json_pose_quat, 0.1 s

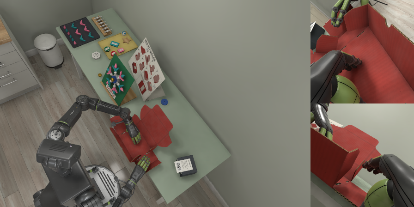R 429 -130 873, 75 33 -58, 53 23 82, 96, tips 15 -15 122, 21 106 124, 4 106 126, -13 107 122, -28 105 102. L 469 76 866, 1 -2 -100, 2 100 -2, 96, tips 15 13 123, 21 -105 125, 4 -106 125, -12 -107 122, -28 -103 103. Base. Camera 171 -390 2444, 34 33 -88, 82 -57 10
{"right": {"position": [0.429, -0.130, 0.873], "rotation": [0.251, 0.486, 0.744, 0.384], "gripper": 0.096, "thumb": [0.015, -0.015, 0.122], "index": [0.021, 0.106, 0.124], "middle": [0.004, 0.106, 0.126], "ring": [-0.013, 0.107, 0.122], "little": [-0.028, 0.105, 0.102]}, "left": {"position": [0.469, 0.076, 0.866], "rotation": [0.005, 0.010, 1.000, -0.010], "gripper": 0.096, "thumb": [0.015, 0.013, 0.123], "index": [0.021, -0.105, 0.125], "middle": [0.004, -0.106, 0.125], "ring": [-0.012, -0.107, 0.122], "little": [-0.028, -0.103, 0.103]}, "base": [0.000, 0.000, 0.000]}

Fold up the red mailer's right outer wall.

{"right": {"position": [0.430, -0.130, 0.874], "rotation": [0.252, 0.485, 0.743, 0.386], "gripper": 0.091, "thumb": [0.014, -0.011, 0.124], "index": [0.021, 0.105, 0.124], "middle": [0.004, 0.107, 0.126], "ring": [-0.013, 0.106, 0.122]}, "left": {"position": [0.468, 0.078, 0.856], "rotation": [-0.002, 0.011, 1.000, 0.008], "thumb": [0.014, 0.013, 0.123], "index": [0.021, -0.106, 0.124], "middle": [0.003, -0.101, 0.127], "ring": [-0.012, -0.106, 0.122], "little": [-0.028, -0.104, 0.102]}}
